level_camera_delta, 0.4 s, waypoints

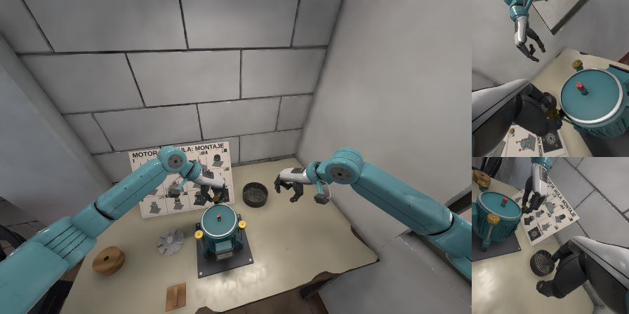R 172 446 341, -1 100 0, -69 0 73, 23, tips 15 20 124, 15 73 126, 6 43 74. L -74 478 349, 0 100 0, -97 0 -23, 9, tips 17 -31 124, 15 -66 126, 6 -45 70. Base. Camera 1432, 0 63 78, 100 0 0

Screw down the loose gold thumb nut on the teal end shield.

R500500500500500500499t500500500i500500500m500500500 L500500500500500500491t493488497i505514497m500500500 B500500500
